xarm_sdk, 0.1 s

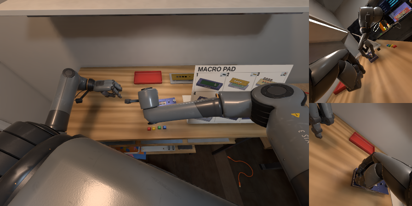R 449 192 41, 0 0 -100, 96 28 0, 11, tips 17 33 123, 25 61 124, 6 60 124, -13 42 57. L 420 359 66, 25 -47 -85, -40 75 -53, 0, tips 23 -44 81, 23 -47 124, 6 -44 75, -13 -41 67. Head 22 56. Camera 116 27 595, 52 21 -83, 37 -93 0
right.set_servo_cartesian([448.8, 192.1, 41.4, -179.8, -0.1, 106.0])
right.set_gripper_position(100)
right.move_thumb(16.8, 32.8, 123.3)
right.move_index(24.8, 61.0, 123.7)
right.move_middle(5.6, 60.1, 123.6)
right.move_ring(-13.5, 42.0, 57.0)
left.set_servo_cartesian([419.9, 359.2, 66.3, -148.0, 0.0, -151.6])
left.set_gripper_position(0)
left.move_thumb(23.2, -44.1, 80.6)
left.move_index(23.5, -46.9, 123.7)
left.move_middle(5.6, -44.0, 74.6)
left.move_ring(-13.1, -40.6, 66.9)
head.move(21.9, 56.0)

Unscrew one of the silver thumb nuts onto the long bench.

right.set_servo_cartesian([447.9, 193.4, 40.9, -179.8, -0.1, 91.6])
right.set_gripper_position(85)
right.move_thumb(17.2, 33.6, 123.1)
right.move_index(24.8, 60.6, 123.5)
right.move_middle(5.6, 60.2, 124.3)
right.move_ring(-13.3, 41.3, 57.9)
left.set_servo_cartesian([419.9, 359.0, 65.7, -148.0, 0.0, -151.6])
left.move_thumb(23.4, -43.8, 80.6)
left.move_index(23.7, -46.3, 123.5)
left.move_middle(5.6, -43.6, 75.2)
left.move_ring(-13.2, -40.6, 66.8)
